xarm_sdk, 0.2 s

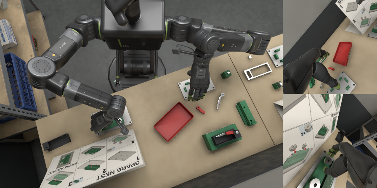R 511 -137 59, 0 0 -100, 50 -87 0, 42, tips 15 18 124, 24 75 126, 6 75 126, -10 40 66, -21 39 59. L 340 255 204, 0 0 -100, -100 -2 0, 96, tips 15 12 123, 21 -106 124, 4 -106 125, -13 -107 122, -28 -104 102. Base. Camera 574 45 1009, -23 0 -97, -1 100 0
right.set_servo_cartesian([511.3, -137.3, 59.0, -179.9, -0.2, 29.8])
right.set_gripper_position(368)
right.move_thumb(14.7, 18.4, 124.3)
right.move_index(23.7, 74.8, 125.8)
right.move_middle(5.8, 75.1, 125.9)
right.move_ring(-9.8, 40.3, 65.7)
right.move_little(-21.2, 38.9, 59.4)
left.set_servo_cartesian([340.4, 254.5, 203.5, -179.9, 0.0, -89.0])
left.set_gripper_position(850)
left.move_thumb(15.0, 12.0, 123.1)
left.move_index(21.1, -105.7, 124.2)
left.move_middle(4.0, -106.2, 125.3)
left.move_ring(-12.6, -106.9, 121.5)
left.move_little(-28.2, -104.4, 102.2)
base.move(0.0, 0.0, 0.0)

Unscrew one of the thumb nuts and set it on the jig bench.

right.set_servo_cartesian([510.9, -136.9, 58.2, -179.8, 0.3, 3.4])
right.set_gripper_position(371)
right.move_thumb(14.8, 18.5, 124.3)
right.move_middle(5.8, 75.2, 125.8)
right.move_ring(-9.8, 40.3, 65.5)
right.move_little(-20.6, 39.0, 59.3)
left.set_servo_cartesian([340.4, 254.5, 203.4, -179.9, -0.1, -89.0])
base.move(-0.1, 0.1, 0.0)
